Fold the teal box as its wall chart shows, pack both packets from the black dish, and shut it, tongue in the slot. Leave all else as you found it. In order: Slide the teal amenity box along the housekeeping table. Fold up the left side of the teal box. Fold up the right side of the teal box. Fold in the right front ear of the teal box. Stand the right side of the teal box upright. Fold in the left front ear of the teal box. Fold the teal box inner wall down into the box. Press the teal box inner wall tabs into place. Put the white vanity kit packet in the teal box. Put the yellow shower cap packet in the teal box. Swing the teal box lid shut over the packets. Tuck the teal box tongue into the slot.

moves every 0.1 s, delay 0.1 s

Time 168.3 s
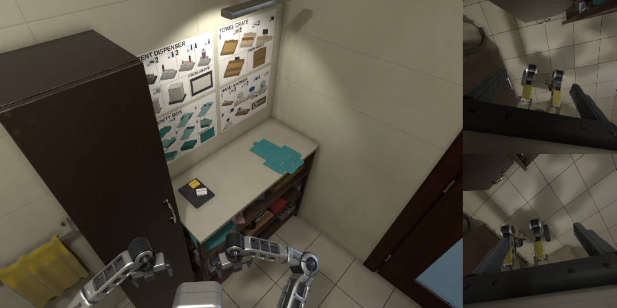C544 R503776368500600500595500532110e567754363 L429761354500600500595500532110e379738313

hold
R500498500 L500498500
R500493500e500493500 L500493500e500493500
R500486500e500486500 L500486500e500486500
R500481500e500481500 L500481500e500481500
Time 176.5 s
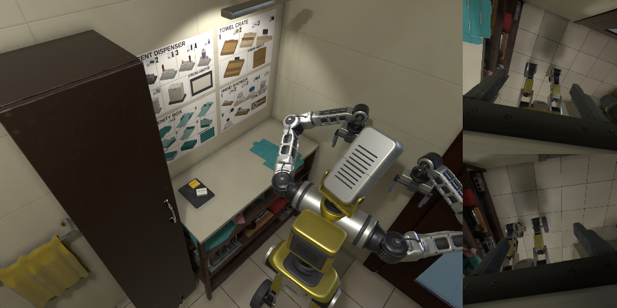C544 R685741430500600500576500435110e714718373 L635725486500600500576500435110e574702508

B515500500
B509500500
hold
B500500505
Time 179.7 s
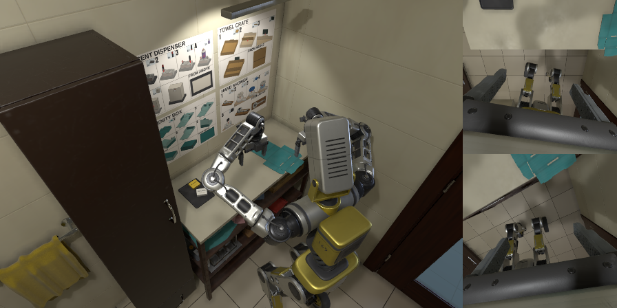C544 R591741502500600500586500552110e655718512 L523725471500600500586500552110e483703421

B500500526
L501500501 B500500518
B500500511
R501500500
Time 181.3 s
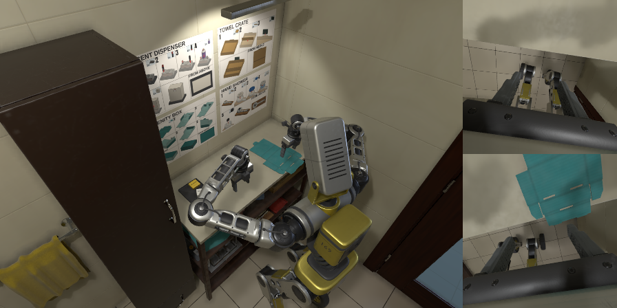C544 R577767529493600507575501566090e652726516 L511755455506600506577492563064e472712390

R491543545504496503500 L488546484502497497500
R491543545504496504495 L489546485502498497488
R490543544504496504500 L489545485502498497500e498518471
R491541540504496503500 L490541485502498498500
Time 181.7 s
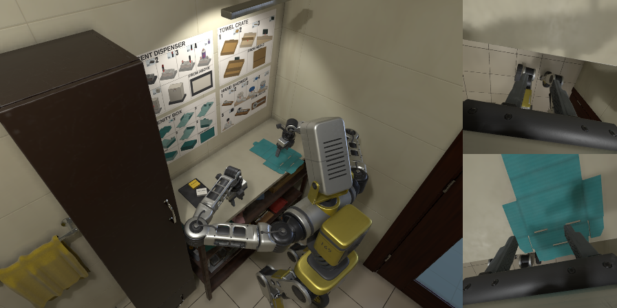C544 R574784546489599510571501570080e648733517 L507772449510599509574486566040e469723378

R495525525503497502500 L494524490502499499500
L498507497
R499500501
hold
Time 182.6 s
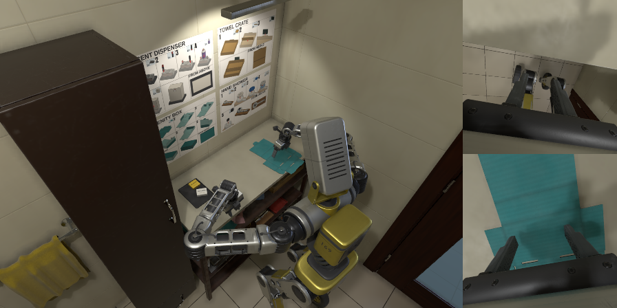C544 R571798560485598514568500574080e643738517 L503786444513598512572482567040e469728371

R500516500
R498511497
R495506491
R490506481
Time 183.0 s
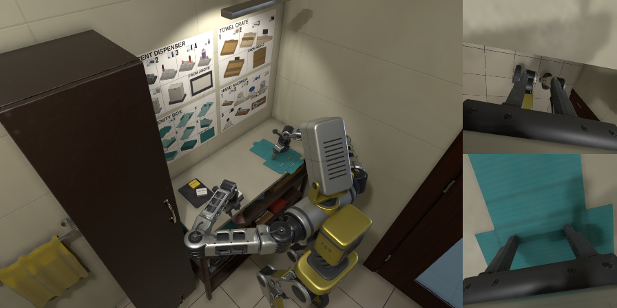C544 R571804560484598514568500574080e642740517 L503786444513598512572482567040e469727371

R483505469
R478505459
R474506454499501500500e489501501
R474506451499501499500e484502501
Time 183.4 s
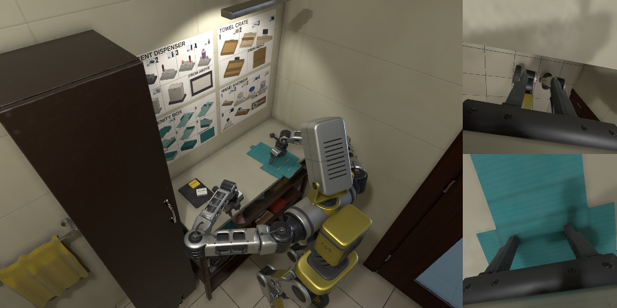C544 R564804548484598515568500573079e641741517 L503786444513598512572482567040e469728371

R473506450499501499500e479502501
R474507450499501499500e477505500
R474507450499501499500
R474507450499502500500
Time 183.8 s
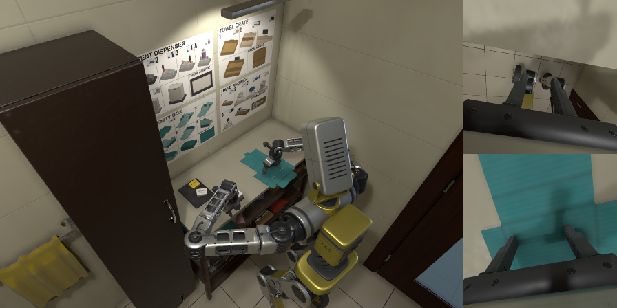C544 R553804528485598515570500572079e633741518 L503786444513598512572482567040e469728371

R474506449
R473506450499501499500
R473506448499501499500
R474506448499501499500
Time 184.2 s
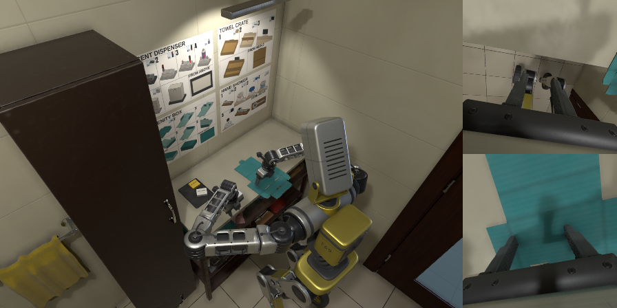C544 R541804507485598516571500570080e619743516 L503786444513598512572483567040e469728371

R473507450499501499500
R476507454
R481507461
R487507472
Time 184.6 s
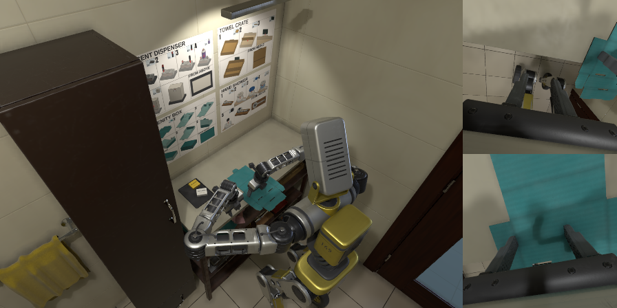C544 R530804487485598515573500569079e603745510 L503786444513598512572483567040e469728371

R493507483
R497503492
R499495495
R510488501498500500486 L504504504499499500500
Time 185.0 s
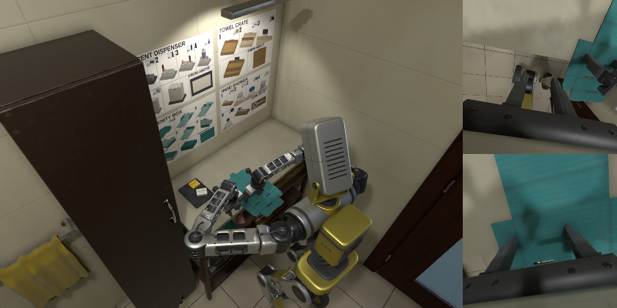C544 R526804480486598515573500569080e597746507 L503786444513598512572483567040e469728371

R529486509495500499500 L512511510499499501500
R543489515491500498469 L517516515499500502500
R546490517490500498500 L518517516498500502500
R544493520490499497491 L518517515
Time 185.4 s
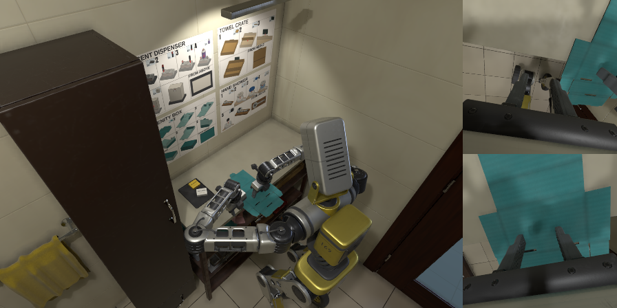C544 R535800482487599510572503569052e608744513 L507790447512599511572484568040e468729378

R540500523489499497500 L518518515499500501500
R530504519490499497500 L513514512499500501500
R514503510 L506507506
R502500502
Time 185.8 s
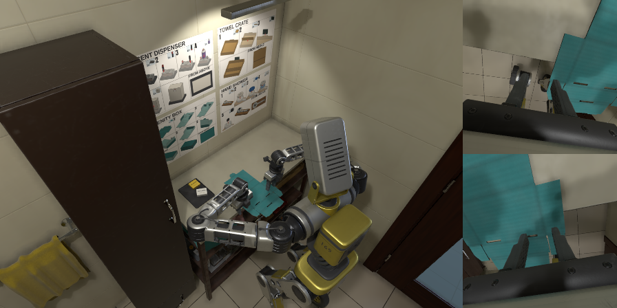C544 R554798491491599492572512569040e628744517 L515798454509599508572488568040e470732390

hold
hold
R510500509500501500500 L511499512
R517500517 L520499521500501500500e507497531
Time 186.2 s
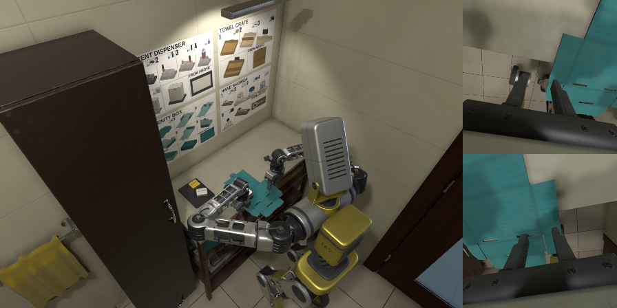C544 R555798492491599491572512569040e629744517 L515798454509599508572487568040e470732391

R513504513499501502500 L515503516501501499500e505501519
R504507504497500503500 L504507505503500497500e500505499
R499508499495500505500 L499509500506500495500
R498509498493500507500 L501509502507500493500
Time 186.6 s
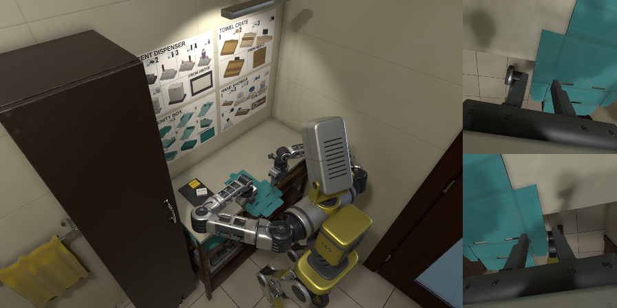C544 R560800497489599489572516568040e637744517 L521799460511599510572485567040e471733398

R498511497493500507500 L503510503507500492500
R496511497493500508500 L504512504508500492500
R494510494488500513500 L506512506512500487500
R492508492485500516500 L508509507514500484500
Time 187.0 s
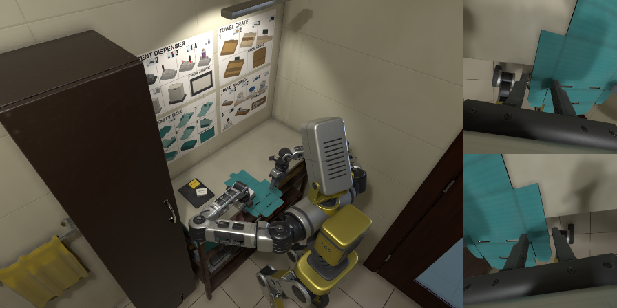C544 R559804496480596480570528566040e642748515 L521803461521596519570471565040e470738391

R494503494495500505500 L505503505505500495500
R497498497508500491500 L502498503492500509500
R498496498515500485500 L503495503485500516500
R497495498516500484500 L502494503485500516500
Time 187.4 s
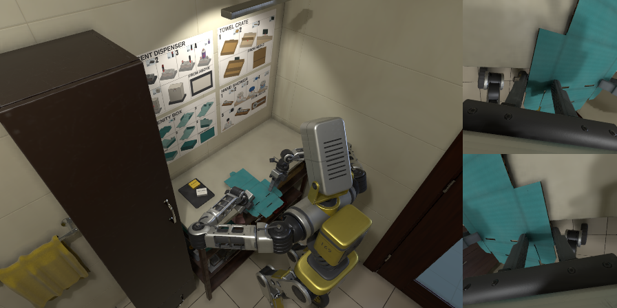C544 R557806494473592473568538563042e644750515 L523806463528592526568462563041e470740389

R489491498509500491500 L499490506492500510500
R479487497502500499500 L496487511499500502500
R465484495497499504500 L493485519504500496500
R454483494494499507500 L488485525507500493500
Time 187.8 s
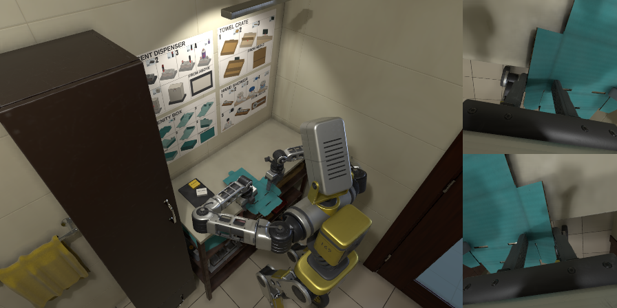C544 R554803494487598487572518567042e631747516 L522803465513598512572482567041e472736401

R454490495492500508500 L486491524508500492500
R464495498492500508500 L487495520508499492500
R477498496493500509500 L496498514508499492500e498504491
R488501493494500508500 L504500509507500493500
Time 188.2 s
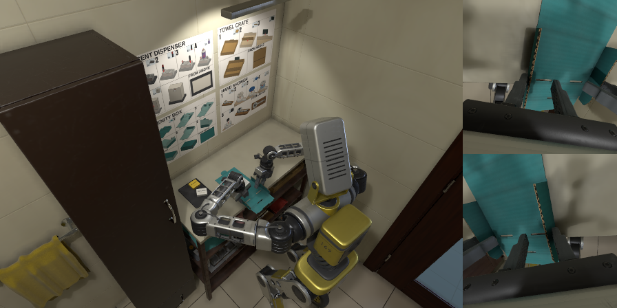C544 R536798493477595477569532565041e620748515 L516798474524595522569468565040e472737398

R494503494495500505500 L506503505504500495500
R496504495497500503500 L505505504503500497500
R497504496 L504504503
R499504498 L501502500500500500500
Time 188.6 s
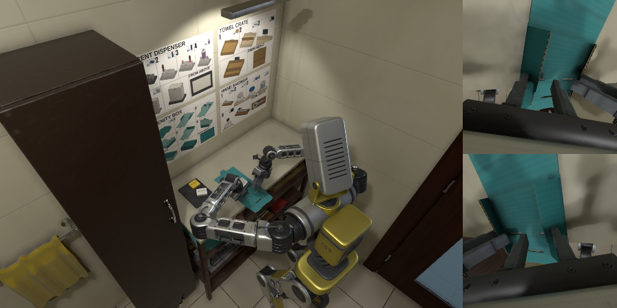C544 R533798492470591471566542562041e621750515 L517799477530591529566458562040e471739396

R505500503501499498500 L495498494497500503500
R513497508503500496486 L488496489495500505500
R524501505503500497500 L484504486496500504500
R531505498 L483511486497501502460
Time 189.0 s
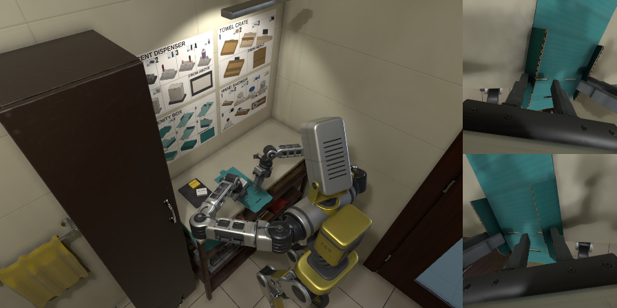C544 R534798493471592472567540563036e622749515 L516798475528592527567461563040e471737395

R528507490 L487510492
R520506486 L494505499
R511504490 L498503501
hold
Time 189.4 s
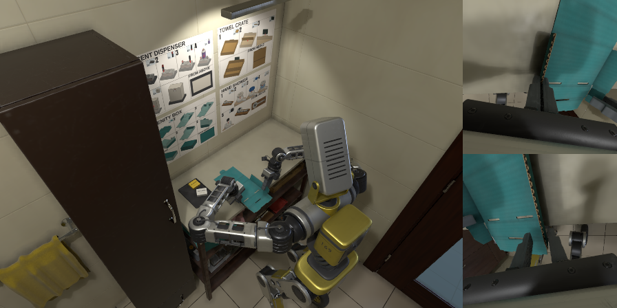C544 R547800490473593474567538564026e633750516 L510801471526594524569465564002e470738392

hold
hold
hold
R489501494 L499505500
R479501488500501500500 L499506500
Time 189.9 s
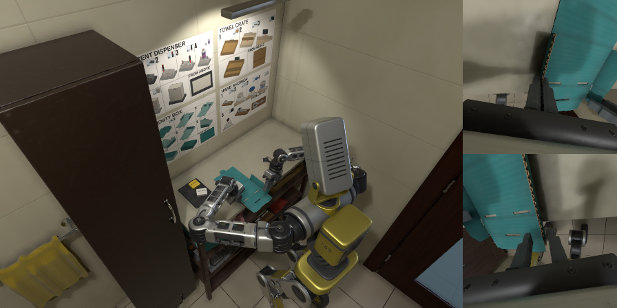C544 R548801489473593474567537564026e634750515 L510801471526594524569465564002e470738392

R477500490
R478500496 L499507500499499501500
R479500504
R480500511
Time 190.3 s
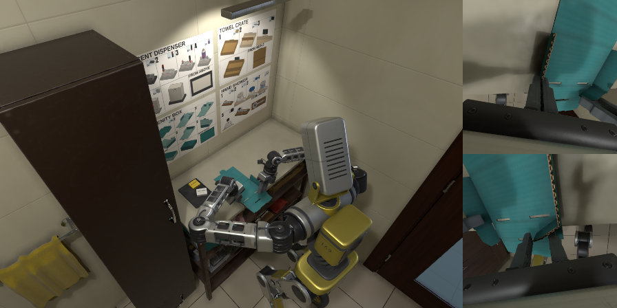C544 R539801485473593474568537563027e624751515 L510801471526594524569465564002e470738392

R485500517
R490500520
R495501515
R500501505
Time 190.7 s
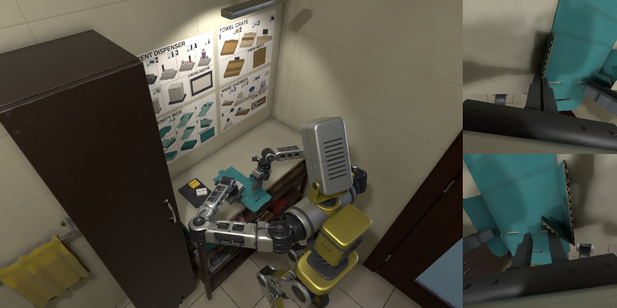C544 R532800491473593474568537563026e619751514 L509801472526594525568465565002e470738392

R507498492
R513494484
R519485486
R523477495
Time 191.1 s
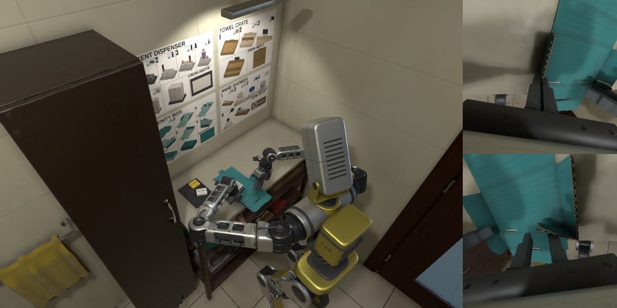C544 R535799489473593474568538563026e621750515 L509801472526593524568465564002e470738392

R518474513
R509478531500500500515
R500491544500500499500
R492507547
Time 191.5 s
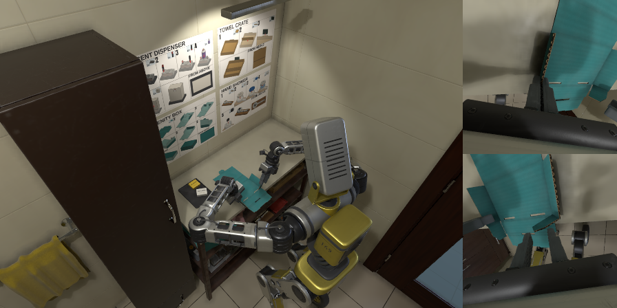C544 R542789494472593475568537563026e629745517 L509801472526594524568465564002e470738392

R484524533501500499500
R479534515501500499500
R481529502501500499500
R487517496502500499500
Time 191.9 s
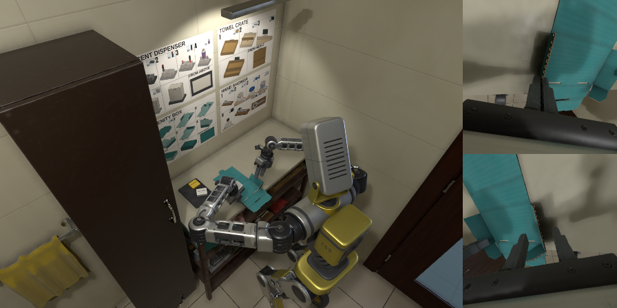C544 R537797508474593475568536563041e623748515 L509801472526594524568465564002e470738392

R493508496
hold
hold
R500500500500500500460
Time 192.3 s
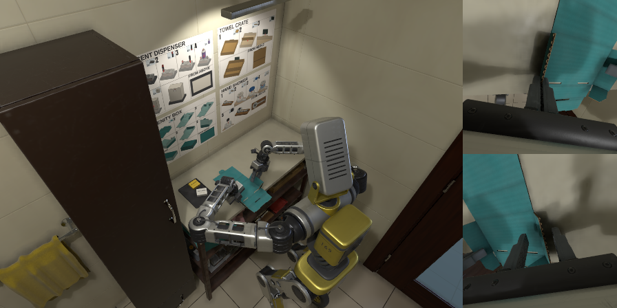C544 R533802507475594477569534564041e619749514 L509801472526593524568465564002e470738392

R500500501500500500460
R500500501500500500469
hold
R500501501
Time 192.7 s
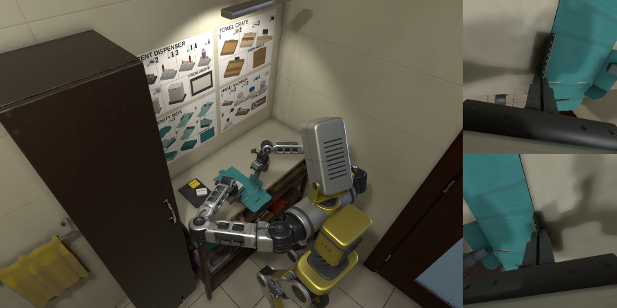C544 R533801507475594476568535564002e619749514 L510801472526593524568464564002e470738392

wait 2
R500503501 L500505498499500501525
R499504501 L501503497
L508501494500500500500
L516497491
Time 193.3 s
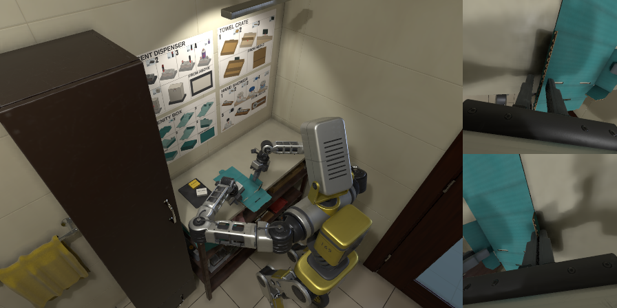C544 R533801507474594476568535564002e619749514 L510802471526594524568465564027e470738392

L520497486501500499500
R500505500 L522497485502500499500
L521499499501500499500
L518501516e504499523
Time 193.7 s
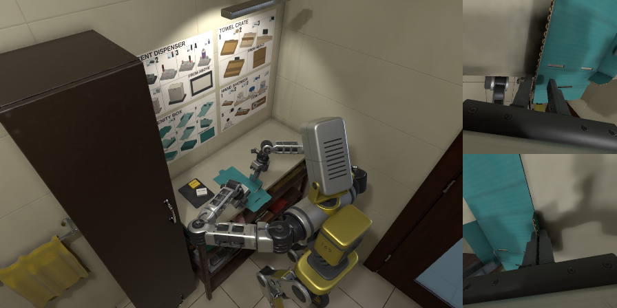C544 R533801507474594476568535564002e619749514 L518801465527593526568463564027e470738388

L513501522
L507499521
L499499520
L491500519
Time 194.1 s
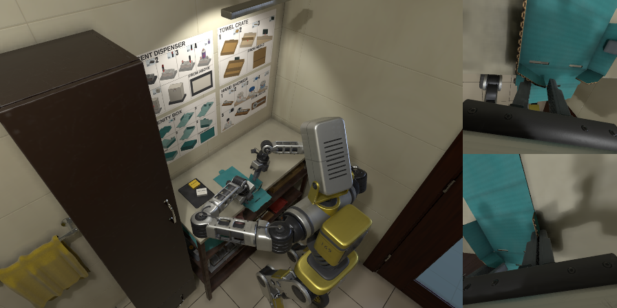C544 R533801507474594476568535564002e619749514 L524800473527593525568463564027e472738398

L484501515
L481500512
L486500507
L496501501
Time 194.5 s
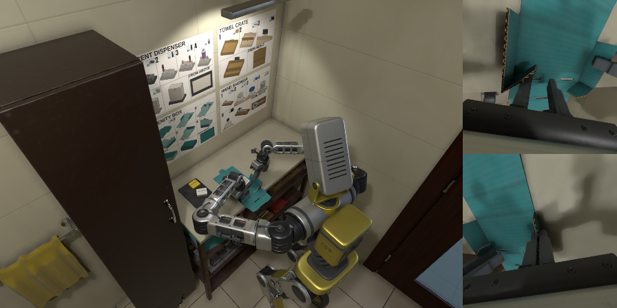C544 R533801507474594477569535564002e619749514 L518800480527593526568463564027e473739401

L510500492
L521499484501500501500
L524498473509500505500
L521499464517500508536
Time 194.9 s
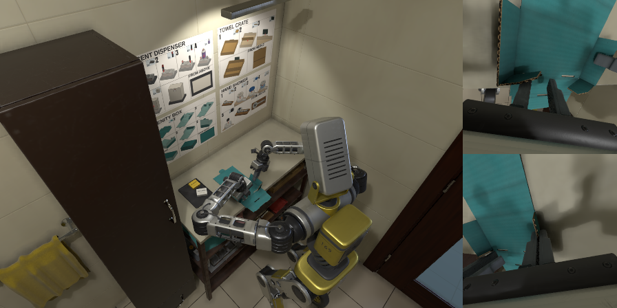C544 R533801507474594477569535564002e619749514 L520800478527593526568462563027e472739400

L517504459521501507500
L513510458522503504500
L509510468518503503500
L505507486511502502500
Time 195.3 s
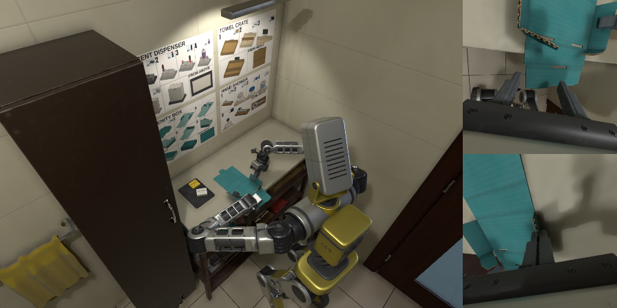C544 R533801507474594476569535564002e619749514 L529802459519583552573453550063e470743379

L502507497505502501500
L500508499504502501500
L500507499504501501500
L501507499504501501500
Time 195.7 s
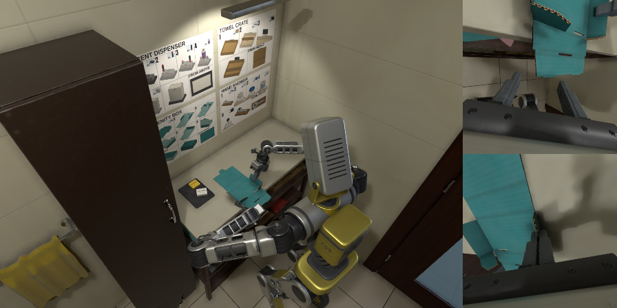C544 R533801507474594477569535564002e619749514 L531805455519577562575449541063e471747371

L501507499504501501500
L501507499504501501500
L500506499504501501500e505511490
L503506500504501501500e509521484
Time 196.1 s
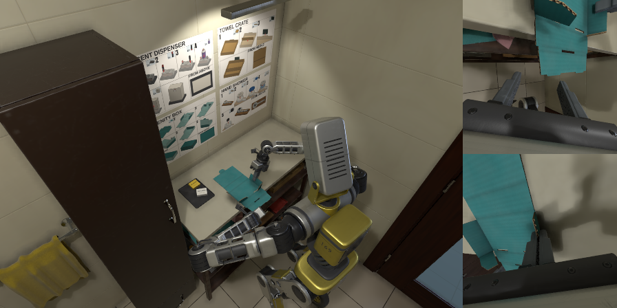C544 R533801507474594477569535564002e619749514 L531808454518573566577447537063e472750369

L505505500505501501500e516530479
L501506499504501501500e520531472
L494511500502500501500e517522478
L490515505
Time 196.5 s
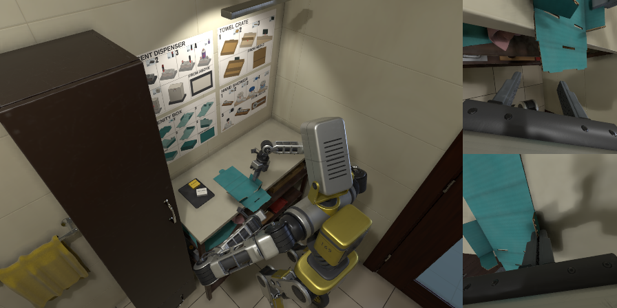C544 R533801507474594477569535564002e619749514 L532810454519569570578446532063e478761359

L492512507
hold
hold
L499498500
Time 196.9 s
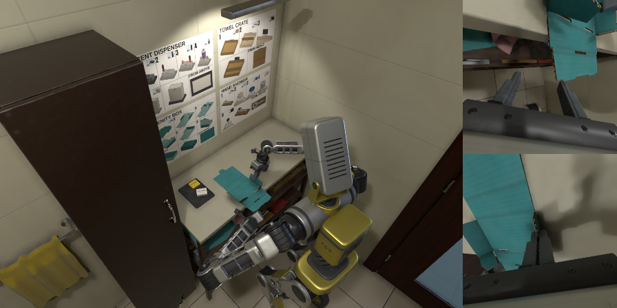C544 R533801507474594477569535564002e619749514 L529815456518568571578447532063e480764358

R500504500 L493490503500501500500
L487480507500502500500
L486473508
L485470509
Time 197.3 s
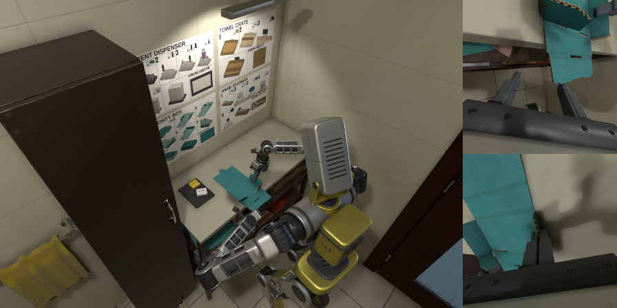C544 R533801508474594477569535564002e619749514 L528812456519568570579446531063e478760358

L482472511
R502504497500497498500 L479476513
R502504497503497494500 L480481514
R501504497507497490500 L482487515
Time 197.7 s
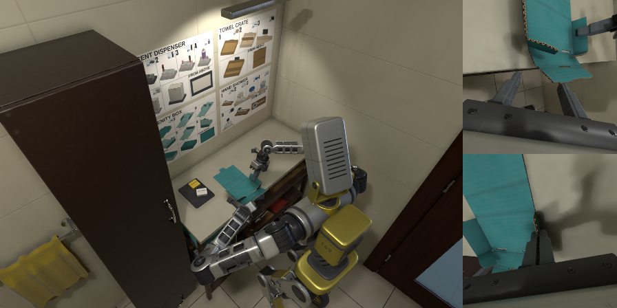C544 R532801508473594478570535563002e619749514 L520798461520568570579446530063e475753359

R500504496510497487500 L484490518
R500504496511498486500 L488492522
R500504496510498488500 L498496525
R500504497508498490500 L506500525499499499500
